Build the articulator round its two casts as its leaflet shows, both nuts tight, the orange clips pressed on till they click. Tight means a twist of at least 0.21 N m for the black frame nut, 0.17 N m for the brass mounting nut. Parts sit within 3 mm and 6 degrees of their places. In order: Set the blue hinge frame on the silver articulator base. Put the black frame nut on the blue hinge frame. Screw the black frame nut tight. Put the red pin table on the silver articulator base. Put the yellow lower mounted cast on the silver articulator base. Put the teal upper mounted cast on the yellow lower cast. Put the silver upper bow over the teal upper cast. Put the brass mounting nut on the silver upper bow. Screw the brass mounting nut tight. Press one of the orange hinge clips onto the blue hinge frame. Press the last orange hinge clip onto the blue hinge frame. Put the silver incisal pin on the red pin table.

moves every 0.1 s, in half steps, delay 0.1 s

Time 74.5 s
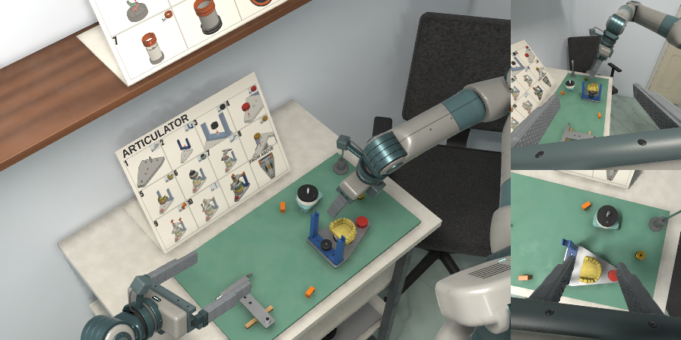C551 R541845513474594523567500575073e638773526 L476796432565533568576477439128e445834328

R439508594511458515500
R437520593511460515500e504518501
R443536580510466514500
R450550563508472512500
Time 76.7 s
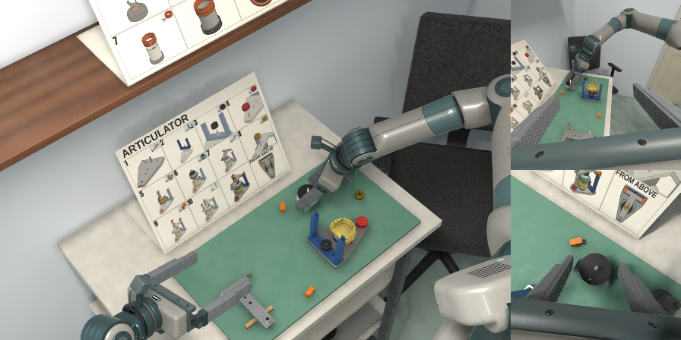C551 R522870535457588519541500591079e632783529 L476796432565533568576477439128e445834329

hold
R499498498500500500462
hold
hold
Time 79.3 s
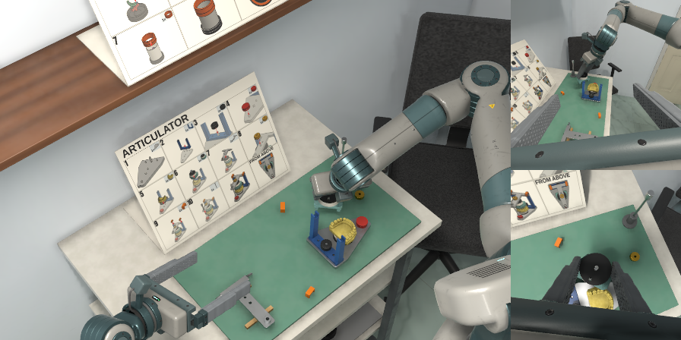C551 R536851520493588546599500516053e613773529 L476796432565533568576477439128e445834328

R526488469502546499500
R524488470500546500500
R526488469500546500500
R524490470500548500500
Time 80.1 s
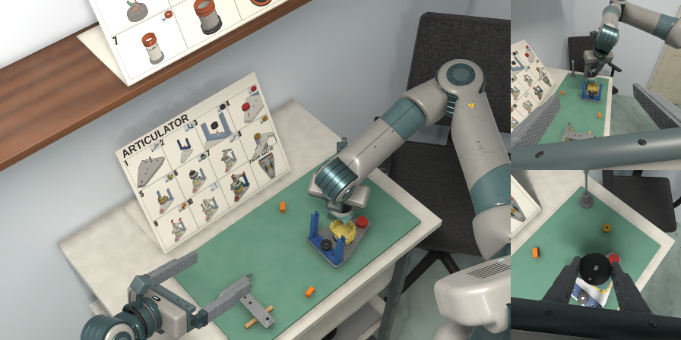C551 R544849510518588543592500462053e600771528 L476796432565533568576477439128e445834329

R514510479500526500500e472480492
R510520486499516498500e480488496
R506518494e487500498
Re494502500
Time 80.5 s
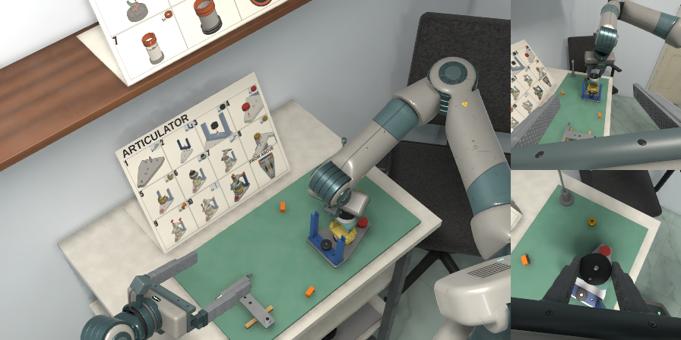C551 R546851507524588540586500448053e596769527 L476796432565533568576477439128e445834328

hold
hold
hold
R499508498
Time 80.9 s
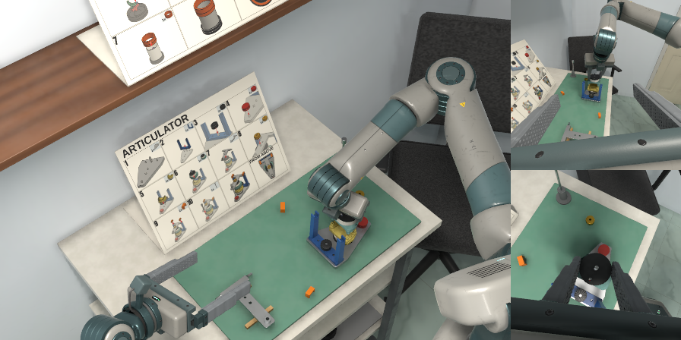C551 R546852507525588540585500448053e596769527 L476796432565533568576477439128e445834328

R499516498
R499522498
R501520497
R501512497501500502500
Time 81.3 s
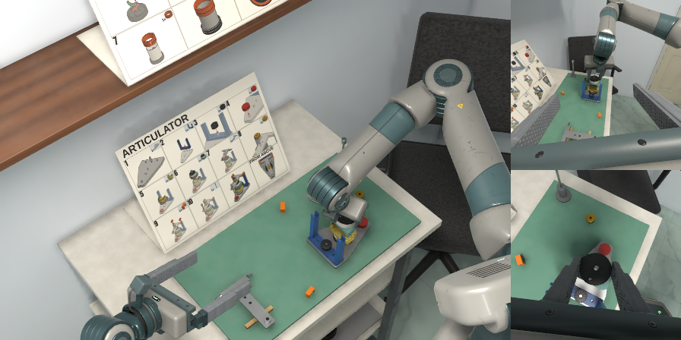C551 R546855507525588540585500448053e595771528 L476796432565533568576477439128e445834328

hold
hold
hold
hold
R502500499500500500516
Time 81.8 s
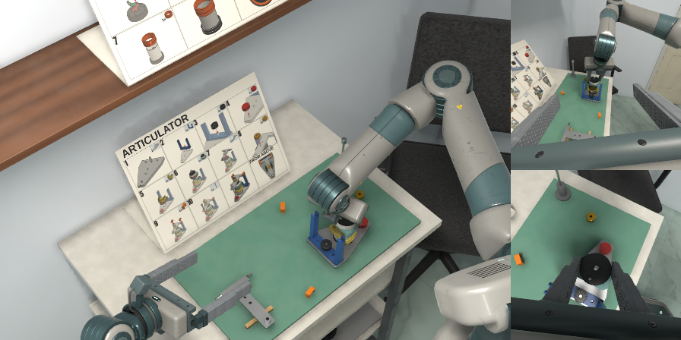C551 R546856507524588540585500448053e595772528 L476796432565533568576477439128e445834328

hold
hold
hold
R501488496 L499498498501496502497
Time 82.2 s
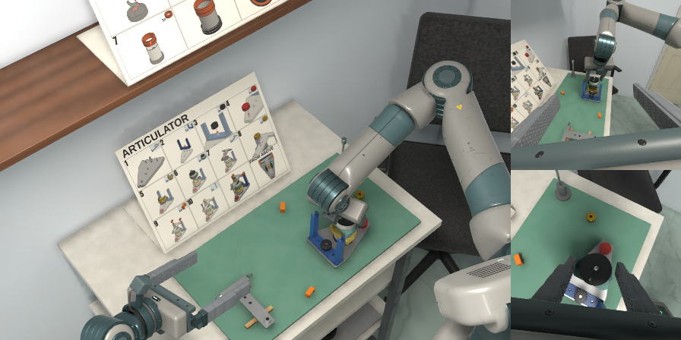C551 R546856507524588540585500448069e595772528 L476796432565533568576477439128e445834328

R497472490 L496498499499492504500
R488450481500496500500e482468491 L488500502496482508495
R475432468500490500500e471456486 L482500503493474511500
R459434454500480500503e452456481 L476502503490466514493
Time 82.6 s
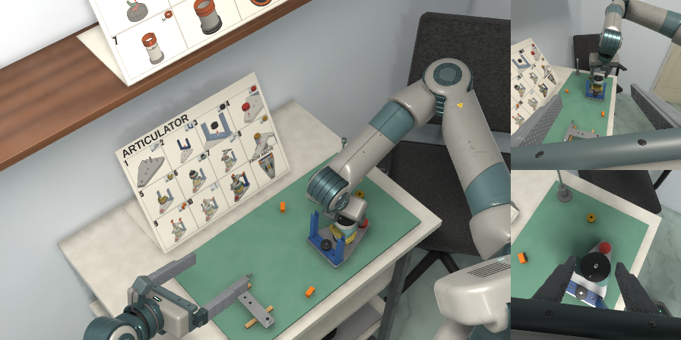C551 R544850505523588541586500450069e594767527 L474796433558537573581479446120e445833326

R443452444500468500500e434464476 L471502503488460514500
R435478438500458500493 L468502504486458515493
R429496438502454499500 L468502504483456514500
R429506438500454500500 L468500504483456514494
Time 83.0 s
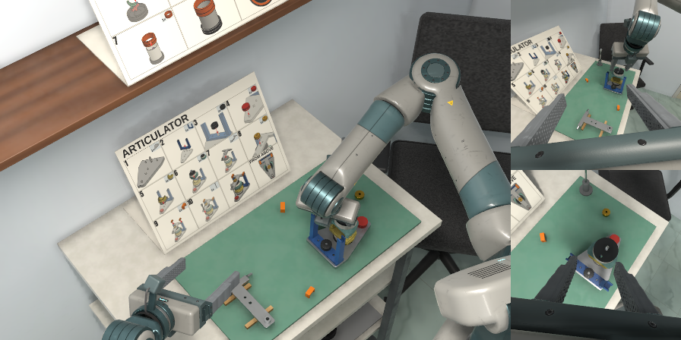C551 R534844495514588545595500469066e582762523 L468797434536547580593483468106e442826321

R429510440500454500500 L470502503483456512500
R431512440500454500497e426504470 L469500501483456512494
R431512440500452500500e430502469 L470502499480456510500
R429512438500452500500e434502470 L470500499480458508493
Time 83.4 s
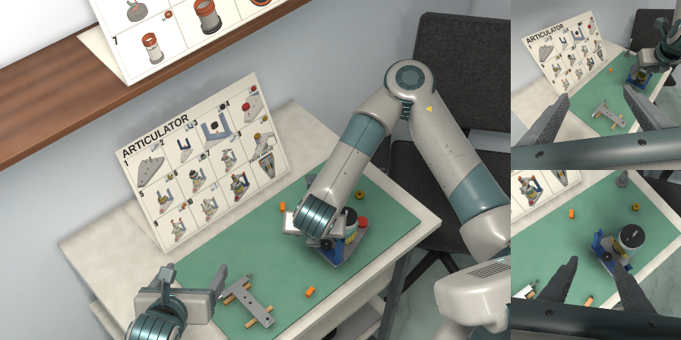C551 R521846485502588548600499496063e569763518 L463798434512557581599487495094e439817321

R429512438500452500500e439504471 L470500499479458506500
R431514438498454501497e442508470 L472500498478458505493
R431514438500454500507e442508468 L472500496478456505500
R431514438500452500500e447512470 L474500496478456503494
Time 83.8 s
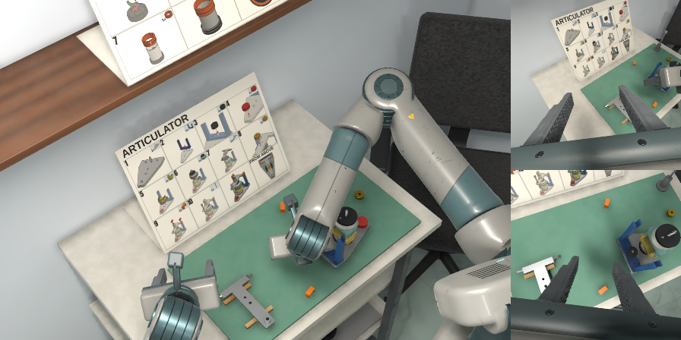C551 R509848475490588546597499523060e558763512 L457798434491567573597491521080e437808327

R431514438500452500500e452512473 L474500496480456502500
R431516438499452503497e456514472 L474500496479456500493e493428540
R429518438499454503500e458514473 L475502493479458498500e494408527
R435530445499456503497 L477500493479458498495
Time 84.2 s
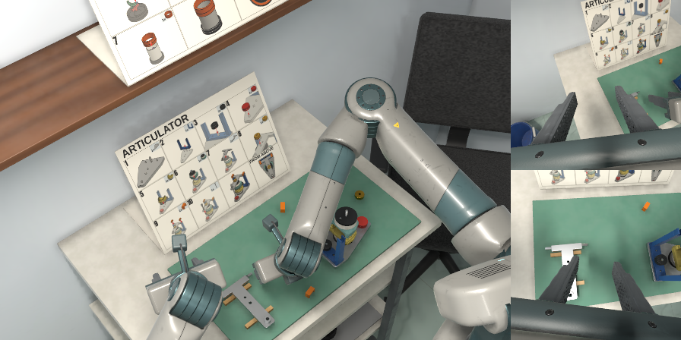C551 R497851464478588542587499549057e550765507 L453799433473575560589495546067e435796334

R440544454500462500500 L479500492480460498500e499404517
R456552472500472500500 L483498493484466496500e503416518
R472550490 L486498496487474498500e502430508
R487538500 L494498495491484497500e502462508
